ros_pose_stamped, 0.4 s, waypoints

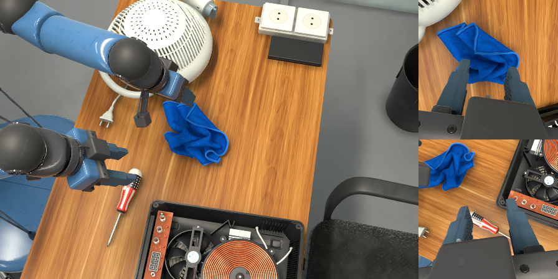R 570 -133 255, 48 31 -82, 53 -85 0, 44. L 621 80 170, 26 27 -93, 94 -27 19, 46. Camera 809 -438 1108, -10 41 -90, 98 20 -1
right_pose: {position: {x: 0.5699, y: -0.1325, z: 0.2550}, orientation: {x: -0.917, y: -0.263, z: -0.288, w: 0.084}}
right_gripper: {position: 0.0443}
left_pose: {position: {x: 0.6212, y: 0.0804, z: 0.1704}, orientation: {x: -0.775, y: -0.603, z: -0.189, w: 0.024}}
left_gripper: {position: 0.0455}

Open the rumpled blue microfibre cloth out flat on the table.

right_pose: {position: {x: 0.5699, y: -0.1331, z: 0.1717}, orientation: {x: -0.917, y: -0.263, z: -0.288, w: 0.084}}
left_pose: {position: {x: 0.6264, y: 0.0877, z: 0.0657}, orientation: {x: -0.775, y: -0.603, z: -0.189, w: 0.025}}
